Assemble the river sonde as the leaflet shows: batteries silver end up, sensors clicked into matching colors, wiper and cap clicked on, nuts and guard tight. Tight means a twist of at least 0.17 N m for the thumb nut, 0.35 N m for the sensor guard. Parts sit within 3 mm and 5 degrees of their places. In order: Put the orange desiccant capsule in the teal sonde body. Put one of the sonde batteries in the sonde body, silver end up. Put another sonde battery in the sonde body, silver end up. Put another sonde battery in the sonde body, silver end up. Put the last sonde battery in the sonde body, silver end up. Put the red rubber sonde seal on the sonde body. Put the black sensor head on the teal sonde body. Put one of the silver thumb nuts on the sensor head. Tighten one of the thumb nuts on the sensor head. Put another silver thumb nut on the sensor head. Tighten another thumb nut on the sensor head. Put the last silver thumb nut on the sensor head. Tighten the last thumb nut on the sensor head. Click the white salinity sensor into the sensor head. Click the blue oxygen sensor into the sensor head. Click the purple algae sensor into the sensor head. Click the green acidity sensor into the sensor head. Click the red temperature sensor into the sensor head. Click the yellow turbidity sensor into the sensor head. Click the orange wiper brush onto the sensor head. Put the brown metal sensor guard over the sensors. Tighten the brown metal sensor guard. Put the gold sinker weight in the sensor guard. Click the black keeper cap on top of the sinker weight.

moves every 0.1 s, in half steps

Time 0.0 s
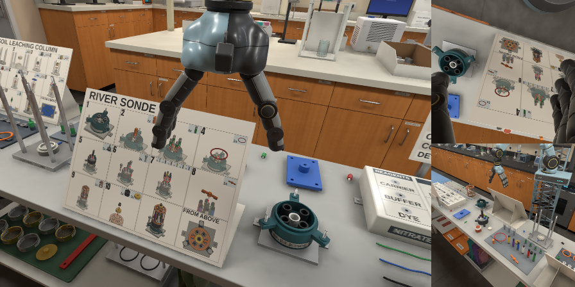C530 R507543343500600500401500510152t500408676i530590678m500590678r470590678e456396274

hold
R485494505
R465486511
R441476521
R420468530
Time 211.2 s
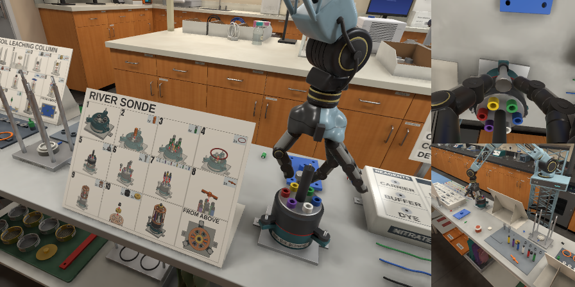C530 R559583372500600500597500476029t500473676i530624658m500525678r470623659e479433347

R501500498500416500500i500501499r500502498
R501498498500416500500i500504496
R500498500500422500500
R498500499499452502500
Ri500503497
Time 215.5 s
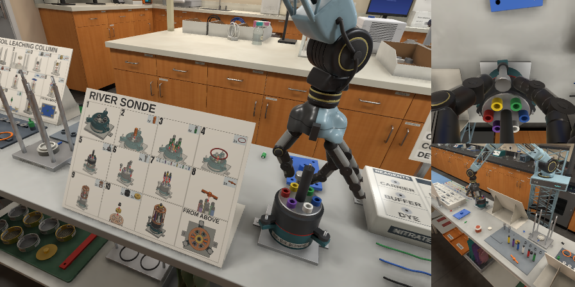C530 R559583372500600499595500468029t500473675i530621660m500525678r470622660e478434349

R500500500500414500500
R498498499502416501500r500502498
R498498499502416501500
R500498500500424500500
R500500500500452500500
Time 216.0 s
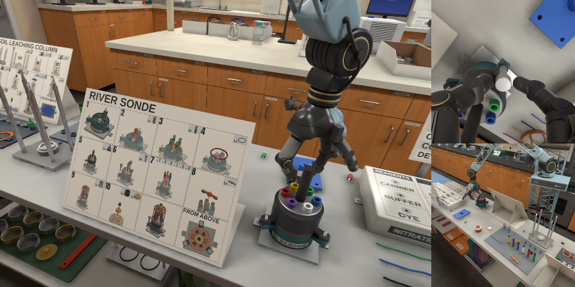C530 R559583373500600500592500540029t500473675i530624657m500525678r470624657e483431340

hold
hold
hold
Rt500501500m500498500
Rt500505500m500495500
Rt500508500
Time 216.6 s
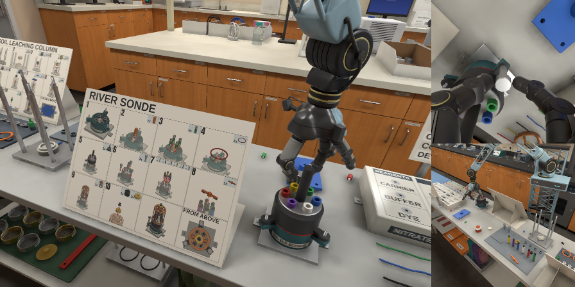C530 R559583372500600500591500542026t500474675i530624657m500523678r470624657e484431339

Rt500504500m500495500
Rt500499500m500498499
Rt500504498i500497503m500490496r500497503
Rt500510496i500495505m500483493r500493506
Rt500513495i500492506m500480492r500493506
R498498499500508500500i500492506r500492506
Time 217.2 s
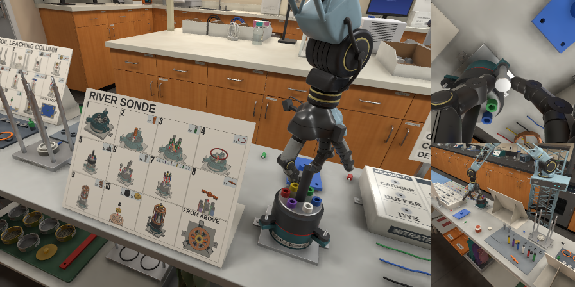C530 R559583372500600500591500542019t500477675i530619662m500520677r470619662e484431339

R498498499500538500500i500492506r500492506
R498498499500568500500i500492505r500492506
R497498501500584500500i500492505r500492505
R497498501500586500500i500492505r500492505
R498498499500586500500i500492505r500492505
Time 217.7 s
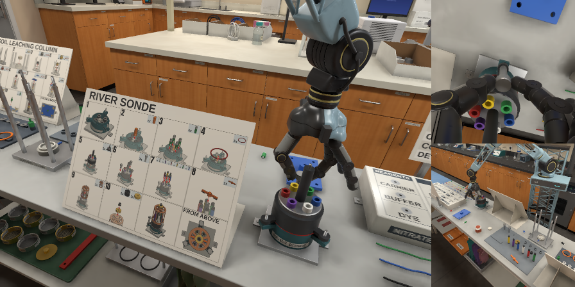C530 R559583372500600500599500486019t500478675i530607670m500520677r470607670e480432346

R498498499500586500500i500492505r500492505
R498498499500586500500i500492504
R498498499498578499500
R499498502498548499500
Ri500497501
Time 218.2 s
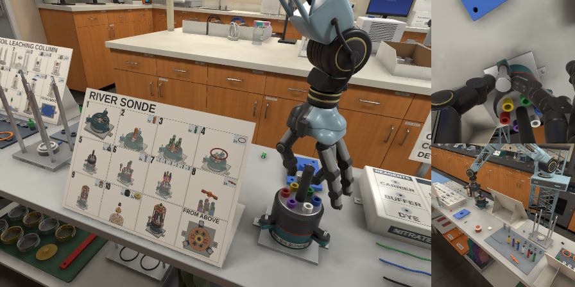C530 R559583372500600500569500427019t500478675i530597675m500520677r470599675e475436354

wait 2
R498498499
Rt500511496m500482493
Rt500505498m500491497
Rt500499500m500500501
Rm500501500
Rt500499500
Rt500499500m500500499
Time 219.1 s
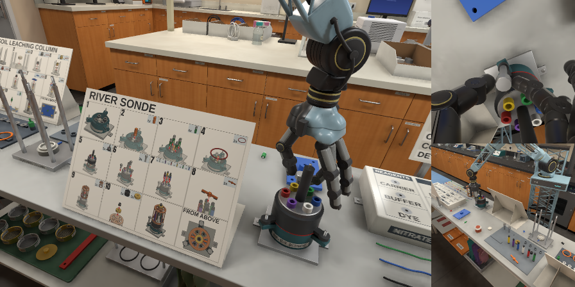C530 R558583372500600499568500427023t500476675i530594676m500523678r470599675e474435355

R500500500t500498500m500501499
hold
Rm500501500
R500500500500478500500
R500500500500446500500
R501500498500422500500i500506497r500505497
R500500500500414500500t500499500i500515492m500501500r500513492
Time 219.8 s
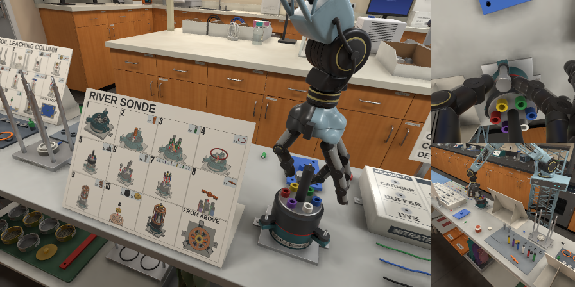C530 R559583372500600499588499453026t500474675i530595676m500524677r470600675e477434351

R500500500499414502500t500498500i500520489r500515491
R500500500499416502500i500519488r500515490
R500498500502416501500t500499501i500514490m500501501r500511491
R500498500502414501500i500509492r500507494
R500498500500436500500i500506495r500505496
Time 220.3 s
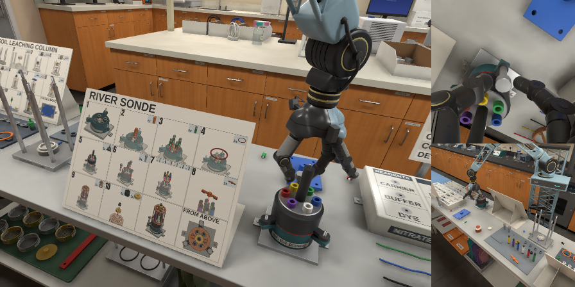C530 R559583373500600500597500522029t500473676i530620661m500525678r470618663e483431341

R500500500500470500500r500509492
Rr500505496
Rr500504496
Rt500501500m500499500
Rt500505500m500495500
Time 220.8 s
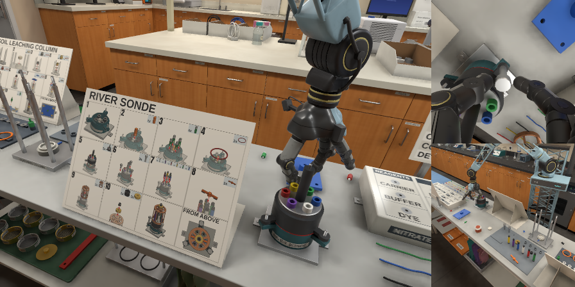C530 R559583373500600500590500543029t500473676i530624657m500525678r470624658e484431339

Rt500506500m500494500
Rt500506500m500494500
Rt500501500m500498500
Rt500505498i500498501m500491497r500498502
Rt500510496i500494505m500484493r500493506
Rt500514495i500493506m500479491r500493506
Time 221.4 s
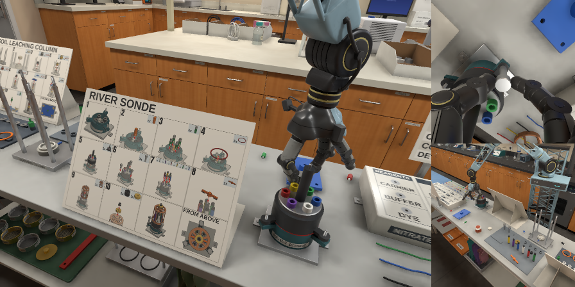C530 R559583373500600500591500542019t500477676i530622659m500520678r470622659e484431339

Rt500513495i500492506r500492506
R498498499500522500500t500514495i500492506m500479492r500492506
R498498499500556500500i500492506r500492506
R500500500500578500500i500492505r500492505
R500498500500586500500i500492505r500492505
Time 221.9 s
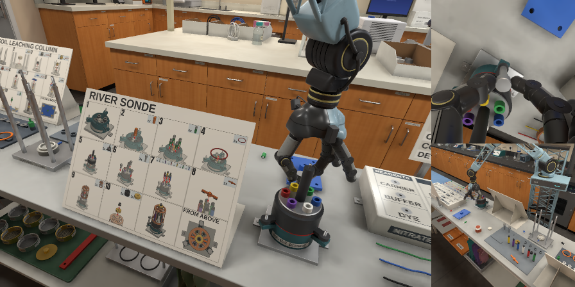C530 R559583372500600500600500510018t500478676i530610669m500520678r470610668e482432343

R500498500500586500500i500492505r500492505
R500500500500586500500i500492505r500492505
R500498500500584500500i500493504r500492504
R498498499500584500500
R500498500498564499500
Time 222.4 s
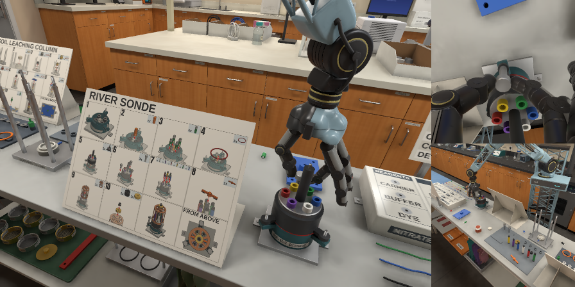C530 R559583372500600500577500437018t500478676i530599675m500520678r470598675e476435353

R500498500498530499500r500497501
hold
hold
Rt500509497m500485495
Rt500503499m500495499r500501500
Rt500499500m500501500
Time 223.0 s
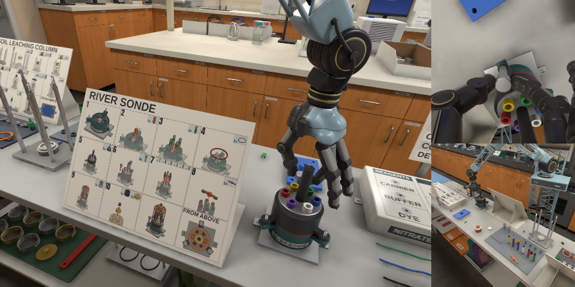C530 R559583372500600499569500427019t500478676i530598675m500520678r470595676e475436355

R498500499
Rt500499500
Rm500500499
Rt500497500m500503500
Rt500495500m500504500
Rt500496500
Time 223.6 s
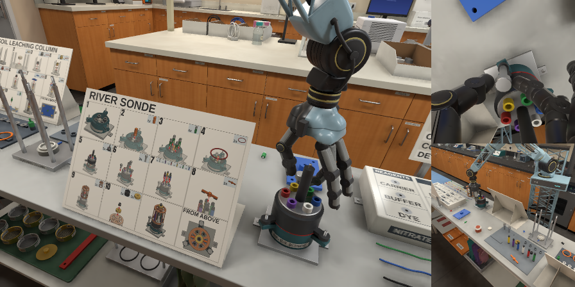C530 R558583372500600499568500427027t500474676i530598675m500524678r470596676e475436355

Rt500498500i500513492r500514492
R500500500500494500500i500519488r500517490
R500500500500462500500i500520487r500519488
R500498500500432500500i500514490r500515490
R501498498502416501500i500508493r500511491
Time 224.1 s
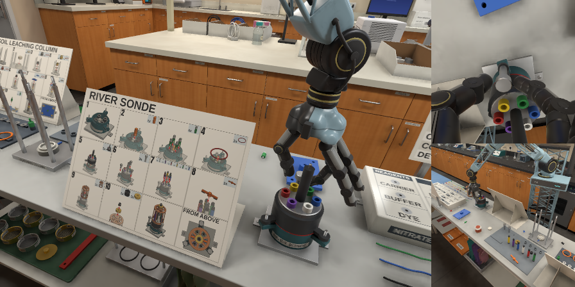C530 R558583372500600499585500447031t500472676i530620661m500526678r470617663e476434352

R501498498502414501500i500504496r500507494
R498500499500414500500i500504496
R499500502500414500500i500505496
R499500502500416500500r500501499
R501498498500424500500
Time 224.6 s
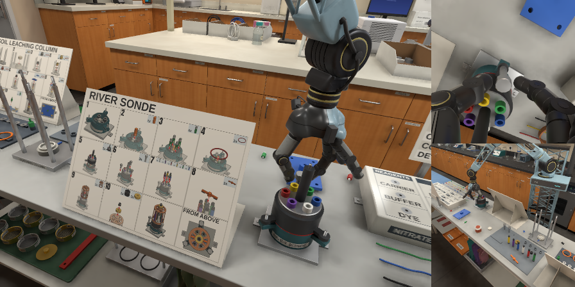C530 R559583373500600500597500523031t500472676i530623658m500526678r470624657e482432342

R501498498499454502500
R500500500499484502500
hold
hold
Rt500503500m500497500
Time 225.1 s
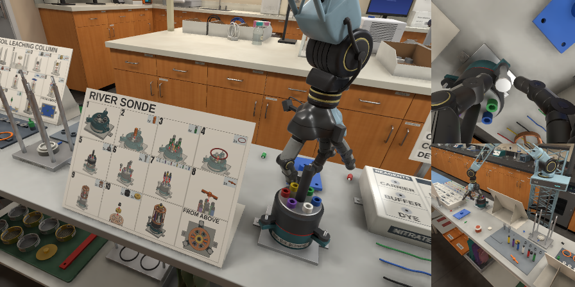C530 R559583372500600499591501542031t500472676i530625657m500526678r470624657e484432340

Rt500506500m500494500
hold
Rt500506500m500494500
Rt500503499i500499500m500495498
Rt500508497i500496503m500487495r500495504
Rt500512495i500493506m500480492r500493506
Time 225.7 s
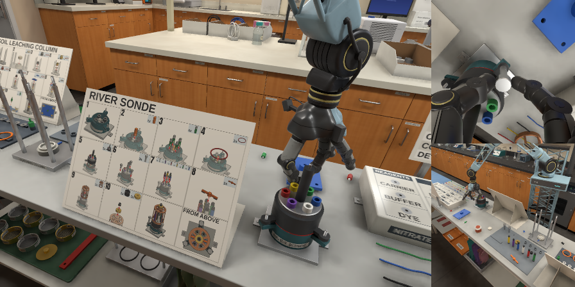C530 R559583372500600499591501542021t500477676i530623658m500521678r470623658e484432340

Rt500514494i500492506m500479491r500492506
R500498500501508498500i500492506m500478491r500492506
R498498499501538498500t500514495i500492506r500492506
R498496499500568500500i500492505r500492505
R497498501500584500500i500492505r500492505
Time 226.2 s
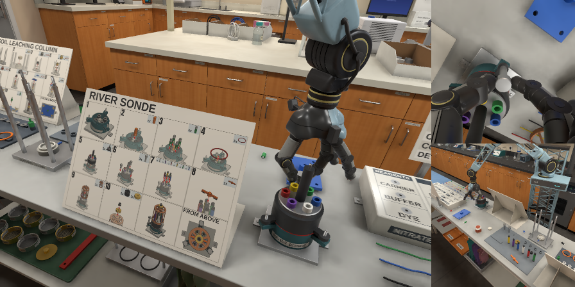C530 R559583372500600500598500518018t500478676i530611667m500520678r470611667e482432343

R499498502500586500500i500492505r500492505
R500498500500586500500i500492505r500492505
R501498498500586500500t500513495i500492504r500492504
R499498497500586500500i500492504r500491504
R498498499500578500500
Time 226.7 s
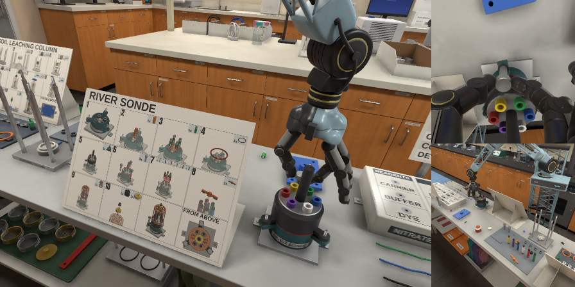C530 R559583372500600500586500450019t500478676i530599674m500520678r470600674e476434352

R499498502500548500500
R501500503498518499500
hold
hold
hold
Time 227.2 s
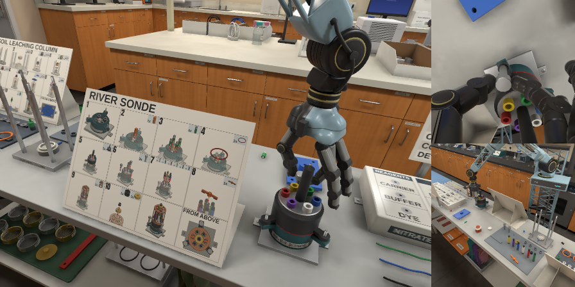C530 R558583372500600499568500427018t500478676i530596676m500520678r470595676e475436355

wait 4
Rt500507498m500489497
Rt500499500m500499500
Rm500501500
hold
Rt500499500
Ri500502499m500501500r500502499
Rt500496500m500504500
Rm500504499
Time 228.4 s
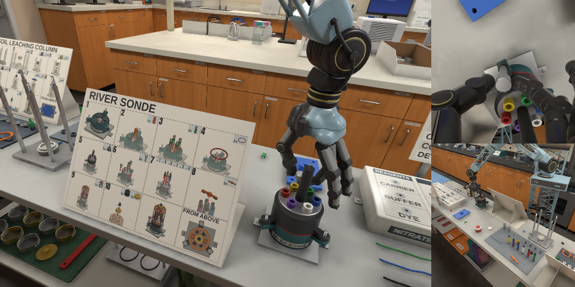C530 R558583372500600499568500427025t500475676i530597675m500524678r470596675e474436355

Ri500507496r500507497
Ri500516491m500501500r500514492
R498500499500480500500i500520488r500516490
R498500499500446500500i500518488r500515490
R501498498500420500500i500511491m500499500r500510493
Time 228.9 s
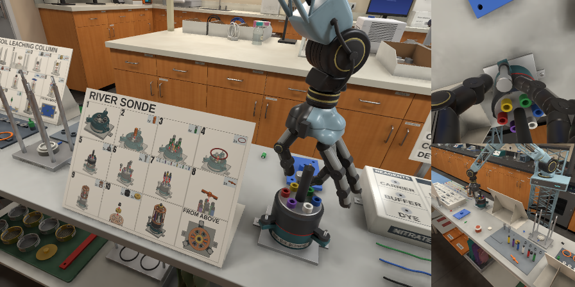C530 R558583372500600499580500440030t500473676i530618663m500526678r470613665e476435353

R500498500502412501500i500506494r500507495
R500498500502412501500i500504497r500505496
R500500500500412500500r500504497
R500500500500432500500r500503498
R500500500500466500500r500503498
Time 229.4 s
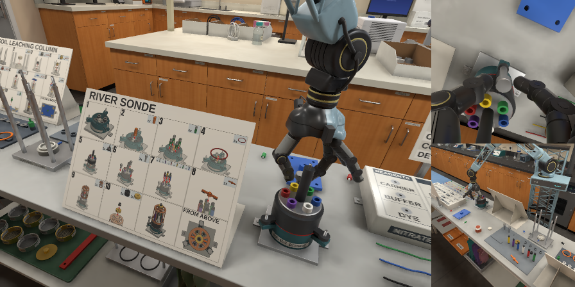C530 R558583373500600500600500508030t500473676i530625657m500526678r470621659e481432343

Rr500503498
hold
hold
Rt500504500m500497500
Rt500507500m500493500
Rt500505500m500490500
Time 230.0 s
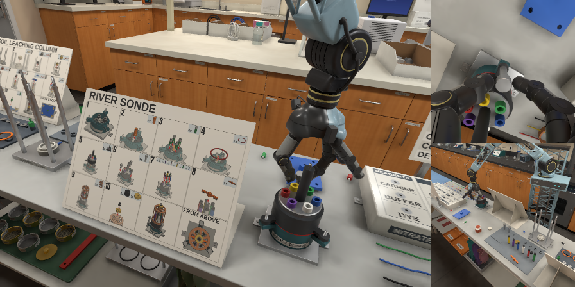C530 R559583372500600500599500515026t500474676i530624657m500524678r470625657e482432343

Rt500505500m500495500
Rt500505498m500493497r500499501
Rt500514494i500496504m500480491r500494505
Rt500522490i500493506m500467483r500493506
Rt500524489i500493506m500464481r500492506
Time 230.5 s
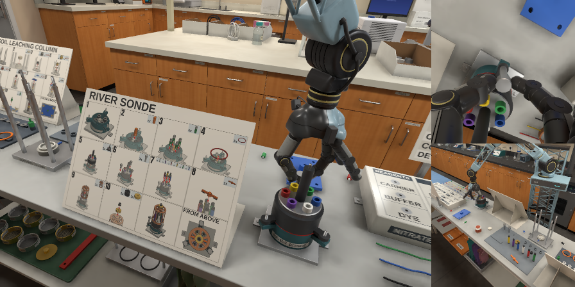C530 R559583372500600500599500515018t500479675i530620661m500520678r470619662e482432343

R500498500500502500500i500492506r500492506
R500498500500508500500i500492506m500464482r500492506
R500498500500512500500i500492506r500492505
R500498500500514500500i500492505r500492505
R500498500500514500500r500492505
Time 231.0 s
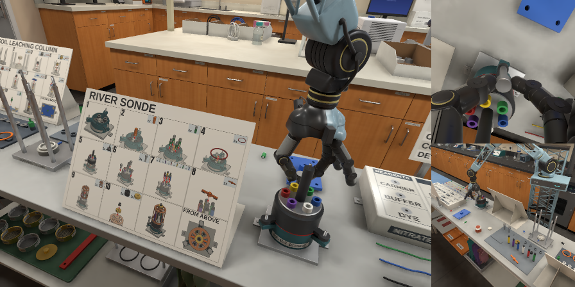C530 R559583372500600500600500507018t500479675i530607671m500520678r470607670e481432344

R500498500500514500500r500492505
R500500500500498500500i500495503r500492505
Ri500494503r500494503
hold
Ri500496502
Ri500496502r500498500
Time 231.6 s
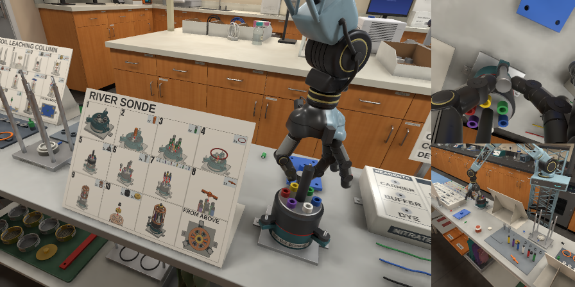C530 R559583372500600500600500508018t500479675i530600674m500520678r470597676e481432344

hold
R500500500500504500500
R500500500500506500500
R500500500500508500500
R500500500500508500500
hold
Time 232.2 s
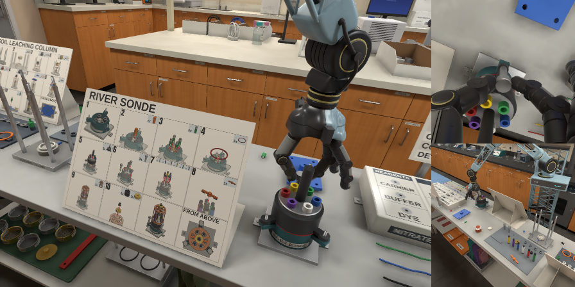C530 R559583372500600500600500504018t500479675i530596676m500520678r470595676e481432344

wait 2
Rt500517493i500499500m500474488r500499501
Rt500505498m500492497r500499500
Rt500499500i500501500m500500501r500500499
Ri500501500m500501500r500501500
Rr500501500
Rt500500499m500500499
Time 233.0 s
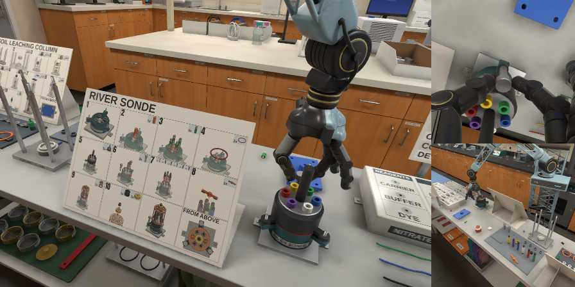C530 R559583372500600500600500503023t500477676i530597676m500523678r470595676e481432344

Rt500497500m500502500
Rt500492500i500510494m500507500r500511495
Rt500491500i500516490r500517491
Rt500495500i500520487m500504500r500517490
Ri500517488r500515489
Ri500511492r500513490
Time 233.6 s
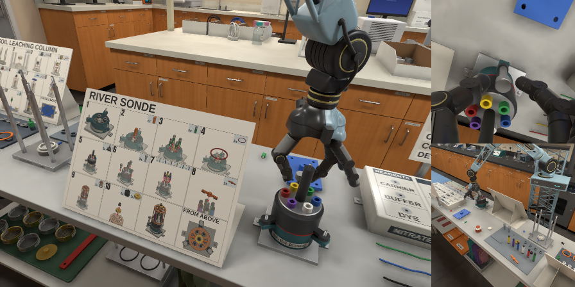C530 R559583372500600500600500503037t500469676i530617663m500529678r470614665e481432344

R500492500i500507494
R500462500r500505496
R500440500499500502500r500503498
R500454500
R500484500i500501499
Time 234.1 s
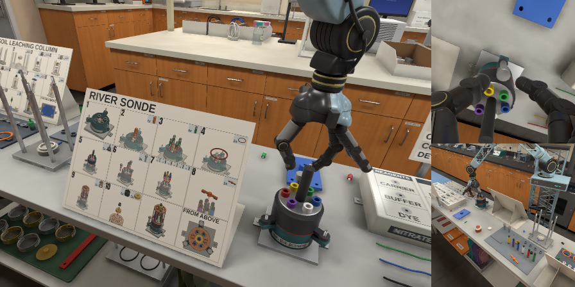C530 R559575372500600500600500502037t500469676i530624657m500529678r470625657e478428343

hold
hold
R500490520r500502498
R501478544500498500500
R495468569500494500500
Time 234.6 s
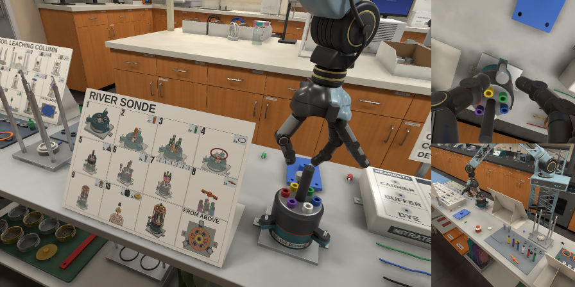C530 R559573377500600500600500503037t500469676i530625657m500529678r470623659e477428344

R483466582500492500500
R461472583500490500500
R435484579500490500500
R415494569500490500500
R408500559500490500500
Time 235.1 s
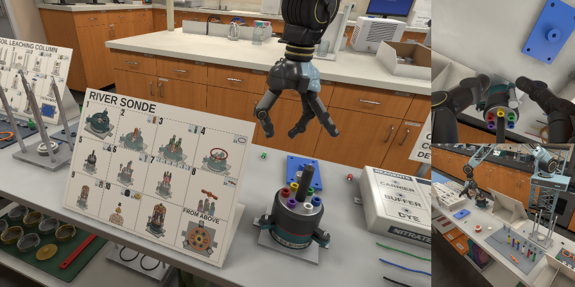C530 R547567397500600500599501511037t500469676i530625657m500529678r470623659e468426352

R408504555500490500500
R408504555500490500500
R405504556500490500500
R405504556500490500500
R405504556502490501500
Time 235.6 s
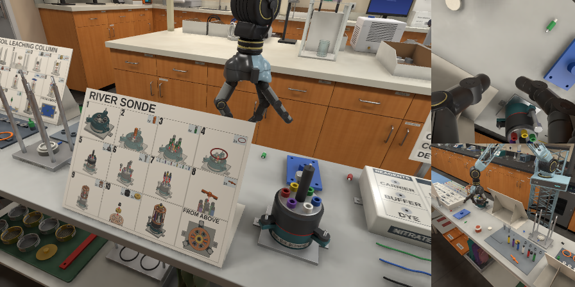C530 R522568412500600500598500520037t500469676i530625657m500529678r470623659e454422358

R404506553502490501500
R404506549500490500500
R401508545499490502500
R400508538499490502500
R399508529500492500500
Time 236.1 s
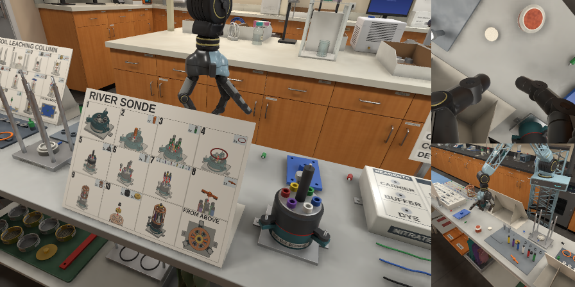C530 R496570424500600500596500529037t500469676i530625657m500529678r470623659e441419363

R399508523500492500500
R398510521500492500500
R402514518500492500500
R401514515500492500500
R400516512499492502500
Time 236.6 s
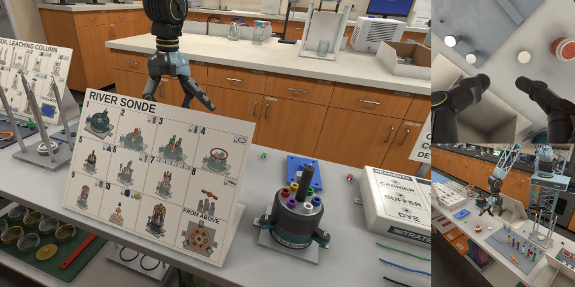C530 R470573429500600500593500536037t500469676i530625657m500529678r470623659e428417365

R400516511499494502500
R407524505500494500500
R417530502
R433544494500496500500
R453552489
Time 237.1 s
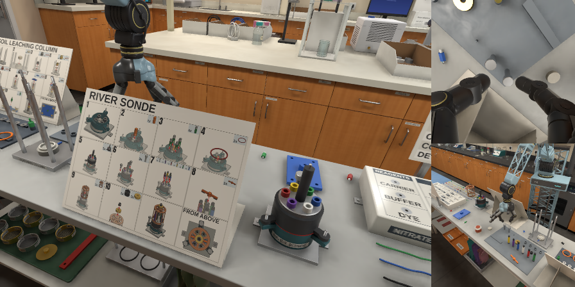C530 R447580430500600500592500540037t500469676i530625657m500529678r470623659e417418369

R470556488
R482554492
R491552496
R496548498
R500534500
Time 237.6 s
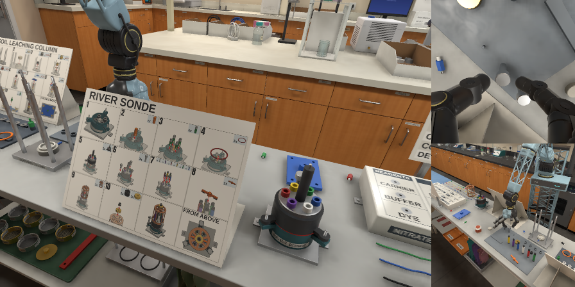C530 R443594429500600499591500541037t500469676i530625657m500529678r470623659e417425375

R500522500
R500510500
hold
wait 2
Rt500503500m500496500r500502498
Rt500504500m500495500
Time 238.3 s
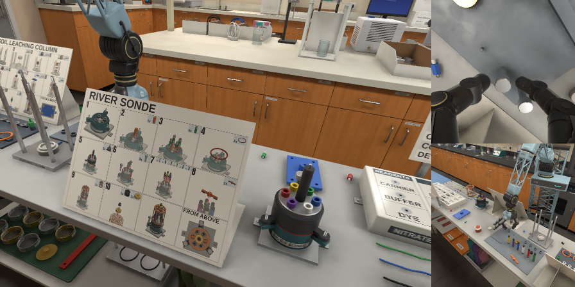C530 R443598429500600500591500541035t500469676i530625657m500528678r470623659e418427377

Rt500504500m500495500
Rt500504500m500495500
Rt500504500m500495500
Rt500504500m500495500
Rt500504500m500495500
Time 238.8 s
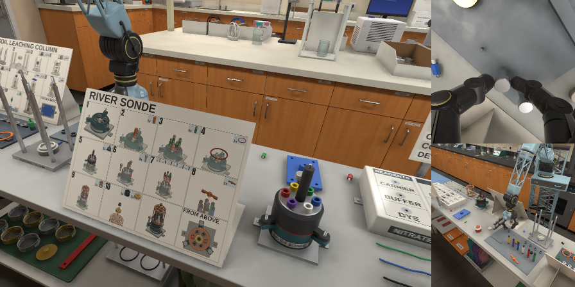C530 R443598429500600500591500541023t500475675i530625657m500521678r470622660e418427377

Rt500501500i500500501m500496499
Rt500507498i500497503m500488495r500500499
Rt500512495i500493506m500479491r500496503
Rt500514494i500493506m500478490r500493506
Rt500515495i500492506m500477491r500494505
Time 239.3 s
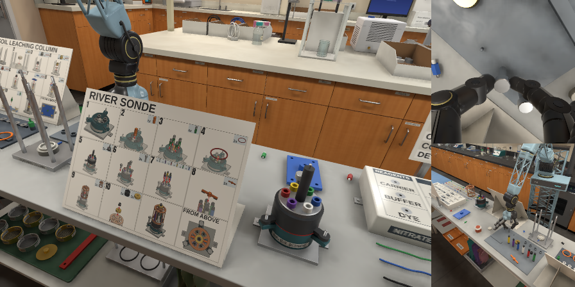C530 R443598429500600500591500541018t500477675i530619661m500519678r470615665e418427377

Ri500492506r500495503
Ri500492506r500496503
Ri500492505m500477490r500498501
R500498500i500492505
R500494500i500492505
